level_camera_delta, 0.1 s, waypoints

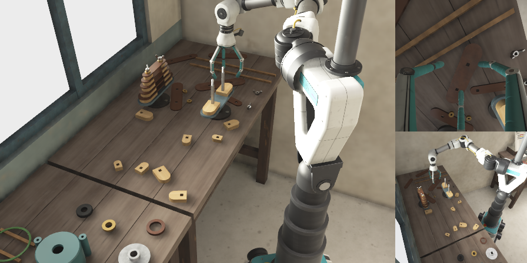R 98 1000 1653, 0 100 0, 9 0 -100, 100, tips 0 -57 200, 49 28 199, -49 28 199. Base. Camera 1051, -2 63 78, 100 3 0

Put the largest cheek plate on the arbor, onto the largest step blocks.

R495501493500499499497t500502500i497499500m502499500 B500499500
